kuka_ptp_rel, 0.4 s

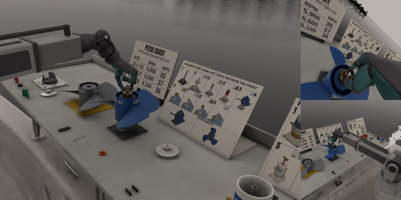R joints 12 92 143 -22 -63 40, 747 -193 1019, 0 1 -100, 69 -72 -1, 5, tips 14 30 122, 19 66 123, 7 33 78, -8 29 70, -16 31 61. Torso joints 694. Base. Camera -207 -883 1470, 79 48 -39, 53 -85 4

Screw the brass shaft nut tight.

PTP_REL {A1 -4.09, A2 -0.27, A3 74.8, A4 -11.90, A5 -27.38, A6 44.24}
GRIP(0.0)
SET_thumb({thumb_x 1.0, thumb_y 0.1, thumb_z 0.1})
SET_index({index_x 0.5, index_y -0.3, index_z -0.6})
SET_middle({middle_x -0.1, middle_y -0.9, middle_z -3.7})
SET_ring({ring_x 0.1, ring_y -0.5, ring_z -3.3})
SET_little({little_x -0.3, little_y 0.0, little_z -1.5})
